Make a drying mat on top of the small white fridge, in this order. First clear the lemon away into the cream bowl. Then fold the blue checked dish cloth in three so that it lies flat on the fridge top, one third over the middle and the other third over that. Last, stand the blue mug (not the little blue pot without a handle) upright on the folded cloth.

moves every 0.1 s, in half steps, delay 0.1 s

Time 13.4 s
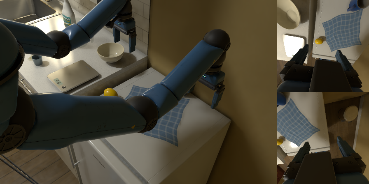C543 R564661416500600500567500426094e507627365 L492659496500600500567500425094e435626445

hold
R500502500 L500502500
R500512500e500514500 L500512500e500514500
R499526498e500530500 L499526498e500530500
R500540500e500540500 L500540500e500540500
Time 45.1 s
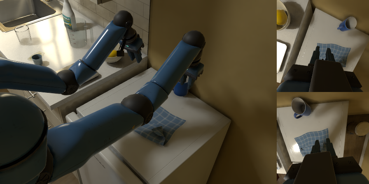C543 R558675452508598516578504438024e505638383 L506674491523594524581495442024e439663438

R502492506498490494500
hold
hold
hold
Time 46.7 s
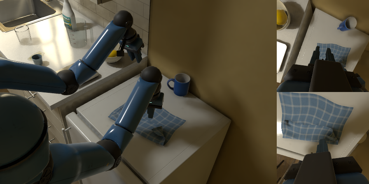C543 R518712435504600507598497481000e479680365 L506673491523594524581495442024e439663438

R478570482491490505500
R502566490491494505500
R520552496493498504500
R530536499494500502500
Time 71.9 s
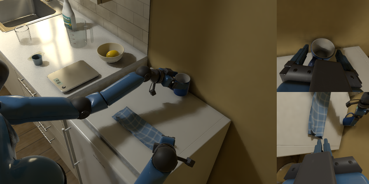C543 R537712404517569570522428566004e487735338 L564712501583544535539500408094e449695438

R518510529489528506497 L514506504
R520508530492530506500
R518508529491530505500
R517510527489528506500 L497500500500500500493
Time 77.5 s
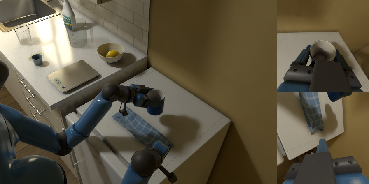C543 R534709393537567564550427547000e479739333 L527700452583544535539500408078e426731412

L449508431
L451510437500500500500
L461508449
L472504463
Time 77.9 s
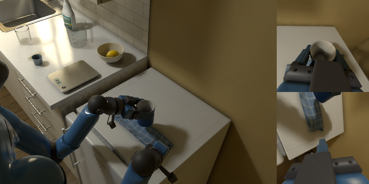C543 R534708393538567564550427547000e479739333 L516702438583544535539500408078e417737405

L486500480
L495500494
hold
hold
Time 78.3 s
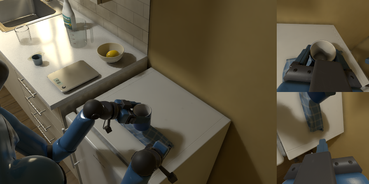C543 R534709393538567564550427547000e479739333 L514703436583544535539500408078e415737403

hold
hold
L499496498
hold
L499496498
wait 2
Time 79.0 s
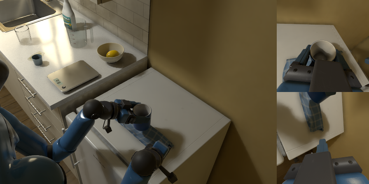C543 R534709393538567564550427547000e479739333 L514702436583544535539500408078e415737403

hold
L500514500502500499500
L500528500
L498532501
L498528501
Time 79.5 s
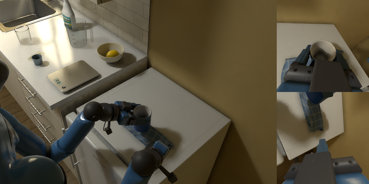C543 R534709393538567564550427547000e479739333 L514707436583543535539500408078e411739403

L498524501
L499518498
L499508498
hold
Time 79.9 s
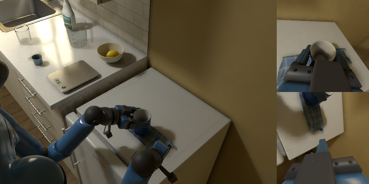C543 R534709393538567564550427547000e479739333 L514712436583544535539500408078e408740402

hold
L500500500502500499516
L496498498
L484490493
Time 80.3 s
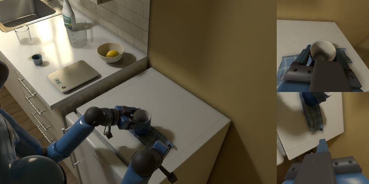C543 R534709393538567564550427547000e479739333 L514712436583543535539500408078e408740402

L470478488
L465468485
L462460485
L462452485
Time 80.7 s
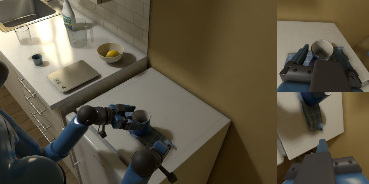C543 R534708393538567564550427547000e479739333 L507705433583543535539500408094e407741401

L465446485
L470452486
L478464489
L488480495
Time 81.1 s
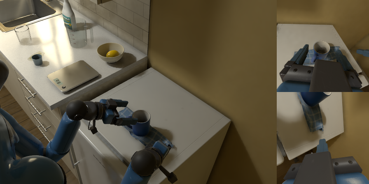C543 R534708393538567564550427547000e479739333 L500695430583543535539500408094e412739401

hold
hold
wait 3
L501500502
hold
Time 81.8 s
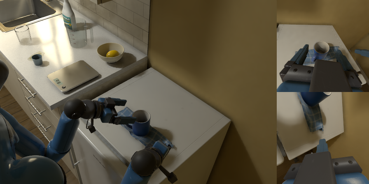C543 R534708393538567564550427547000e479739333 L499694430583543535539500408094e412739402

hold
hold
R507482496505502496540 L500480503
R516464495506502492540 L501460504
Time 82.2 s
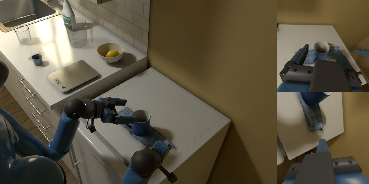C543 R534707392539566565550426545000e480739333 L500693431583543535539500408094e414738402

R522458492508502491540 L502452506
R522458492510502490540 L502452509
R519458492508502491540 L502454509
R516464492506500492540 L501460507
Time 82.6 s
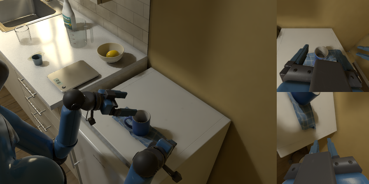C543 R539698391544559568545420540045e485736334 L500682432583543535539500408094e425732405

R509478495503500495540 L500476503
R503494497502500499535
hold
hold
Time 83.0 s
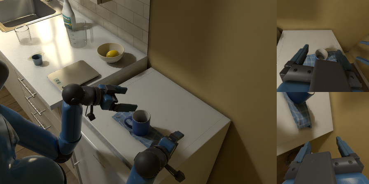C543 R540695390545556569543418539094e487736334 L500679432583543535539500408094e428730406

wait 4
R498498501
hold
hold
hold
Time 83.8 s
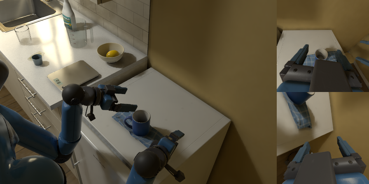C543 R540695390545557569543418539094e487736335 L500680432583543535539500408094e428730406

hold
hold
hold
hold
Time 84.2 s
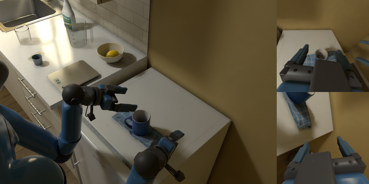C543 R540695390545556569543418539094e487736335 L500680432583543535539500408094e428730406

hold
